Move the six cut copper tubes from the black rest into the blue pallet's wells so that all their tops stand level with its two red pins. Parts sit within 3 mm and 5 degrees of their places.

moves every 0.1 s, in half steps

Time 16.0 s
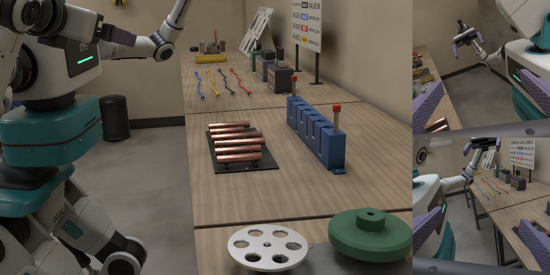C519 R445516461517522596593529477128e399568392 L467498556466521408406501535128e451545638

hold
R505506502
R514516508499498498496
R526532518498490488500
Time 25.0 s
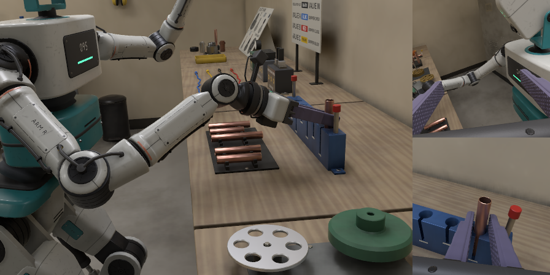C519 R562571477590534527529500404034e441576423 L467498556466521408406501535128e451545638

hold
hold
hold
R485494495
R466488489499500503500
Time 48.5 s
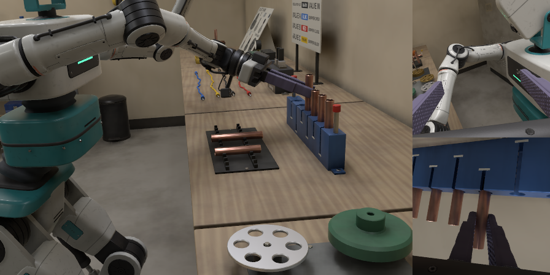C519 R558565513588535469533500594018e464514473 L467498556466521408406501535128e451545638

hold
hold
R500508500
R500518500
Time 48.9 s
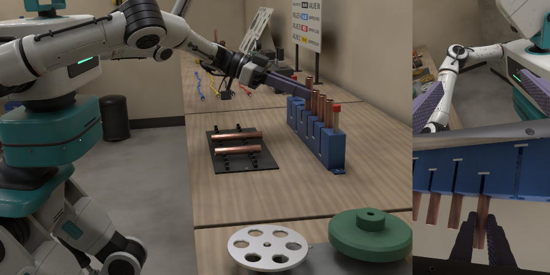C519 R558566513588536469533500594018e464515473 L467498556466521408406501535128e451545638

R498522501
R498520501
R500516500
R500512500498500501517
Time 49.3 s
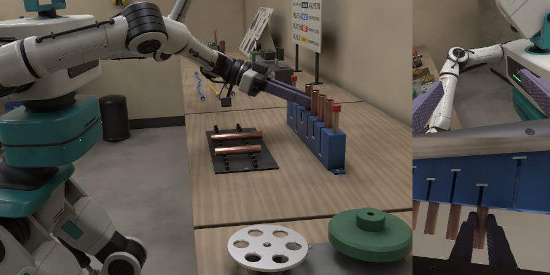C519 R558570513588535469533500594018e464517474 L467498556466521408406501535128e451545638

hold
hold
hold
hold
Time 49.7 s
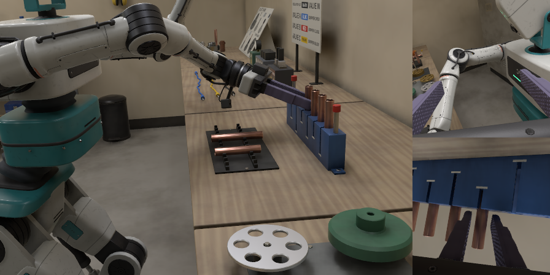C519 R558571513588535469533500594035e464518474 L467498556466521408406501535128e451545638

R500500500
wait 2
R485494506
R466488511501498502500
R433480516503494509500
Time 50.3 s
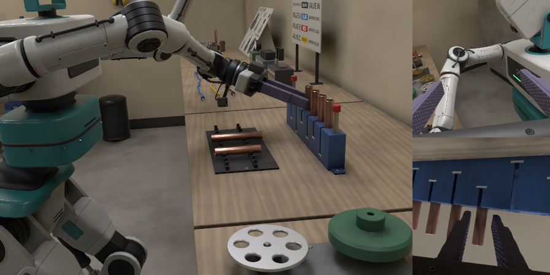C519 R555570514588536470532500595035e464516473 L467498556466521408406501535128e451545638

R403478515508490521500
R382484505511482541500
R370496495512474562500
R362510485511468570500
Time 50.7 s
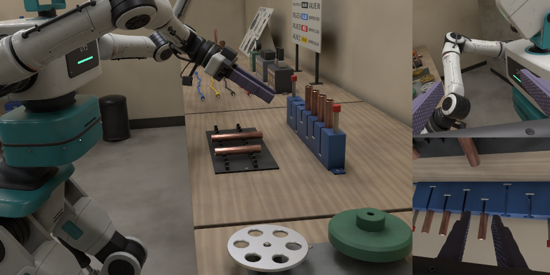C519 R531567516578561484519501598035e461503457 L467498556466520408406501535128e451545638

R361522477509466571500
R375542474504468569500
R398560474501472559500
R441560484499482539500
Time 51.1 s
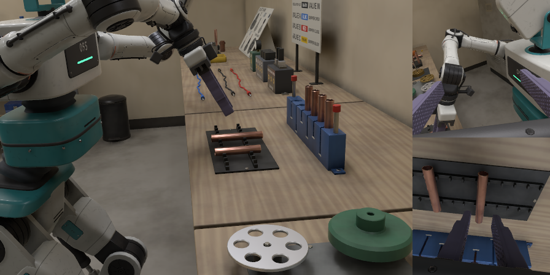C519 R504575510542591502495500600035e457504437 L467498556466521408406501535128e451545638

R478546493499492520500
R497524499
R500508500
hold
hold
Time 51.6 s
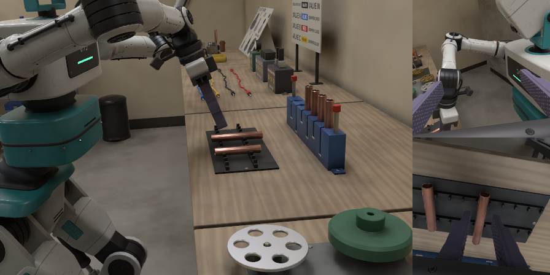C519 R502581509534594503491500600035e458508436 L467498556466521408406501535128e451545638

R504512500
R509524501
R515540501
R519548499
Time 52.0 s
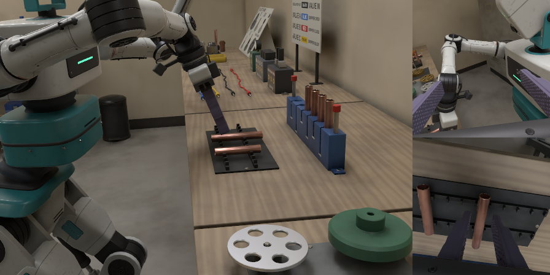C519 R503584509534594503492500600035e459510437 L467498556466521408406501535128e451545638

R513538501
R509520501
R503508501
hold
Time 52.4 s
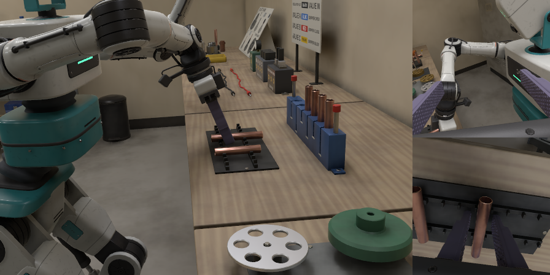C519 R506591509534594503492500600035e461513437 L467498556466521408406501535128e451545638

R500500500
R500500500500500500465
hold
hold
hold
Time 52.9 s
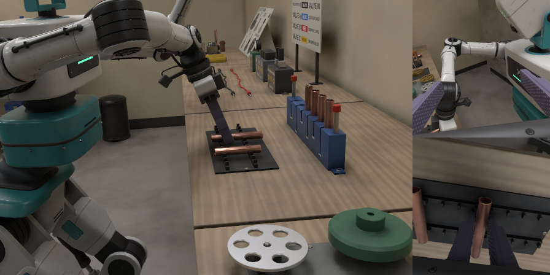C519 R506591510534594503492500600018e461514437 L467498556466521408406501535128e451545638

hold
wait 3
R500492500
R500482500502502499500
R505458502507514495500
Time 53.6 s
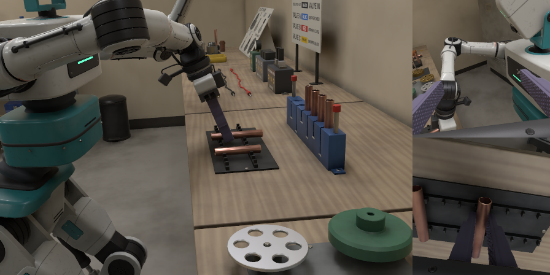C519 R506590510534594503492500600018e460513437 L467498556466521408406501535128e451545638

R510438505514530493500
R518426508531554486500
R528426513545574479500
R539432518556582479500
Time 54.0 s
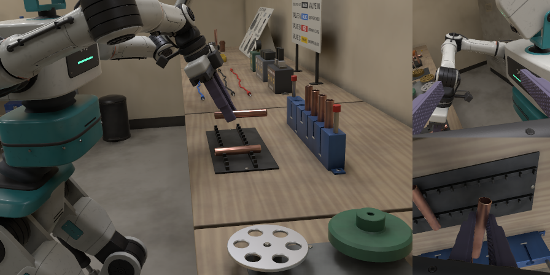C519 R510575511546589507528477593018e458508435 L467498556466521408406501535128e451545638

R544438522563582481500
R550442524571578484500
R554448525576572487500
R558452523579568490500
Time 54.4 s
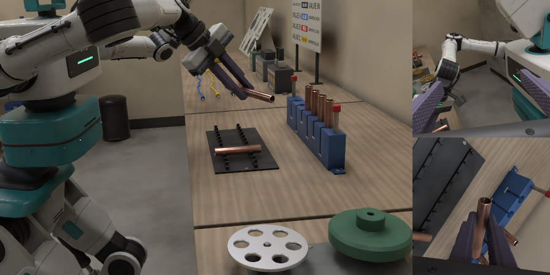C519 R519563516561577516563440549018e458510432 L467498556466521408406501535128e451545638

R560456525583564493500
R563462526587558498500
R565466525590554501500e510558492
R566470522594548506500e509564495
